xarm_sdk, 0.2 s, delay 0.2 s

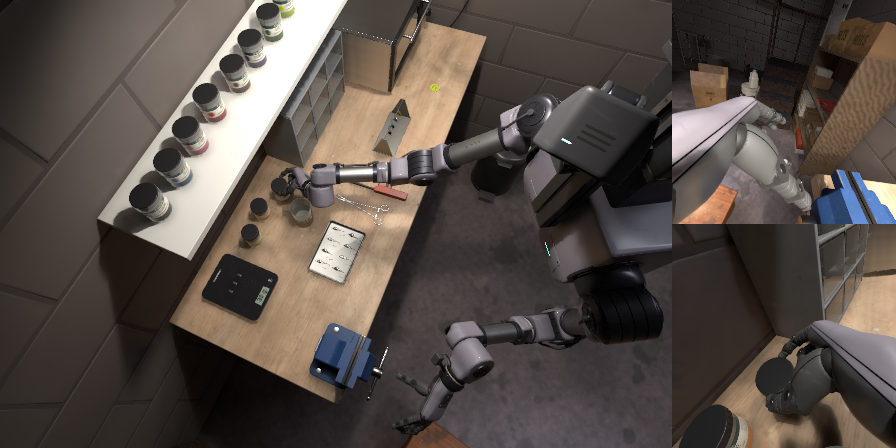R 728 -397 952, 77 -8 -63, -17 -98 -8, 35, tips 15 12 124, 24 80 126, 5 44 71, -11 40 64, -27 38 58. L 443 335 1065, 75 -14 -65, -21 -98 -3, 96, tips 15 12 123, 26 -105 124, 5 -106 125, -16 -106 122, -40 -102 103. Base. Camera 531 308 2167, 2 -40 -92, -99 10 -6
right.set_servo_cartesian([728.2, -397.3, 952.1, -172.8, -50.8, -15.5])
right.set_gripper_position(309)
right.move_thumb(14.7, 12.2, 124.3)
right.move_index(23.5, 80.5, 125.8)
right.move_middle(5.0, 43.7, 71.5)
right.move_ring(-11.4, 40.1, 63.6)
right.move_little(-27.1, 37.8, 57.8)
left.set_servo_cartesian([442.6, 335.3, 1065.1, -177.1, -49.5, -14.2])
left.set_gripper_position(850)
left.move_thumb(15.0, 12.0, 123.1)
left.move_index(25.9, -105.4, 124.4)
left.move_middle(5.0, -106.2, 125.3)
left.move_ring(-16.1, -106.4, 121.7)
left.move_little(-39.7, -102.0, 103.2)
base.move(0.0, 0.0, 0.0)

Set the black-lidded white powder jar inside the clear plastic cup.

right.set_servo_cartesian([724.4, -398.2, 993.8, -172.8, -50.8, -15.5])
right.set_gripper_position(176)
right.move_thumb(17.0, 30.9, 122.2)
right.move_index(21.5, 62.5, 122.8)
right.move_middle(5.0, 43.7, 67.0)
right.move_ring(-11.4, 40.1, 58.9)
right.move_little(-27.1, 37.8, 54.3)
